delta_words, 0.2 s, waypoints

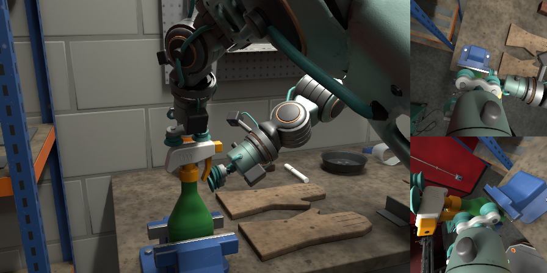R -1 266 595, -82 51 -25, 13 60 79, 40. L -37 185 594, -13 89 44, 95 -1 30, 40. Camera 465, -1 28 96, 100 2 0

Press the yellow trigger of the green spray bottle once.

R left 1 up 2 away 3 cw 1 tipright 1 L right 1 down 18 away 3 tipaway 0
